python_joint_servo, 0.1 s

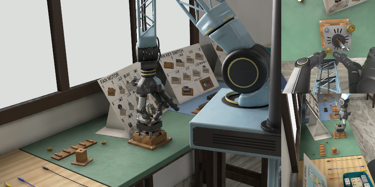R joints 2 35 -29 128 37 27 51, 496 -224 935, -2 1 -100, -38 -92 0, 20, tips 0 -17 177, 30 124 157, 0 26 179, -30 123 158. Torso joints 580. Base. Camera -184 1257 1524, 42 -86 -29, -90 -42 -6
arm.servo_j([0.035, 0.603, -0.514, 2.237, 0.649, 0.479, 0.892])
arm.gripper.move(0.020)
arm.move_thumb(0.000, -0.017, 0.177)
arm.move_index(0.030, 0.124, 0.157)
arm.move_middle(0.000, 0.026, 0.179)
arm.move_ring(-0.030, 0.123, 0.158)
torso.move(0.580)
base.move(0.000, 0.000, 0.000)

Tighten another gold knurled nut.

arm.servo_j([0.047, 0.603, -0.501, 2.225, 0.658, 0.462, 0.874])
arm.gripper.move(0.004)
arm.move_thumb(0.000, -0.011, 0.176)
arm.move_middle(0.000, 0.023, 0.178)
arm.move_ring(-0.030, 0.125, 0.158)
